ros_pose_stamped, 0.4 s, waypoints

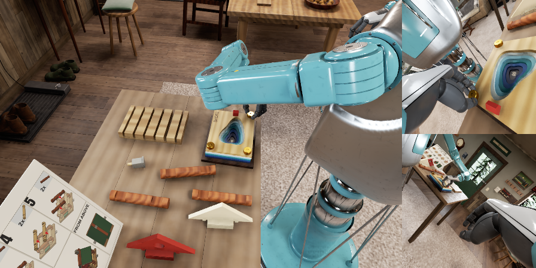R 340 -414 203, 16 30 -94, 47 81 34, 12, tips 16 33 125, 21 60 126, 4 60 125. L 370 115 71, 0 0 -100, 97 25 1, 15, tips 13 -32 124, 24 -62 126, 6 -61 125. Base. Camera -130 717 748, 55 -42 -72, -60 -80 1
right_pose: {position: {x: 0.3401, y: -0.4139, z: 0.2032}, orientation: {x: 0.255, y: 0.952, z: 0.167, w: 0.042}}
right_gripper: {position: 0.0118}
right_thumb: {thumb_x: 0.0155, thumb_y: 0.0334, thumb_z: 0.1247}
right_index: {index_x: 0.0211, index_y: 0.0604, index_z: 0.1259}
right_middle: {middle_x: 0.0038, middle_y: 0.0600, middle_z: 0.1255}
left_pose: {position: {x: 0.3702, y: 0.1154, z: 0.0711}, orientation: {x: 0.613, y: 0.790, z: 0.003, w: 0.001}}
left_gripper: {position: 0.0147}
left_thumb: {thumb_x: 0.0135, thumb_y: -0.0317, thumb_z: 0.1237}
left_index: {index_x: 0.0243, index_y: -0.0621, index_z: 0.1260}
left_middle: {middle_x: 0.0060, middle_y: -0.0607, middle_z: 0.1245}
base: {forward: 0.0000, left: 0.0000, turn_left: 0.000}

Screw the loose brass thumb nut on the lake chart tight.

right_pose: {position: {x: 0.3399, y: -0.4135, z: 0.2035}, orientation: {x: 0.255, y: 0.952, z: 0.167, w: 0.042}}
right_gripper: {position: 0.0112}
right_thumb: {thumb_x: 0.0157, thumb_y: 0.0339, thumb_z: 0.1242}
right_index: {index_x: 0.0211, index_y: 0.0608, index_z: 0.1258}
right_middle: {middle_x: 0.0041, middle_y: 0.0600, middle_z: 0.1257}
left_pose: {position: {x: 0.3702, y: 0.1175, z: 0.0709}, orientation: {x: 0.804, y: 0.594, z: 0.002, w: -0.001}}
left_gripper: {position: 0.0000}
left_thumb: {thumb_x: 0.0184, thumb_y: -0.0504, thumb_z: 0.1172}
left_index: {index_x: 0.0221, index_y: -0.0495, index_z: 0.1219}
left_middle: {middle_x: 0.0056, middle_y: -0.0531, middle_z: 0.1214}
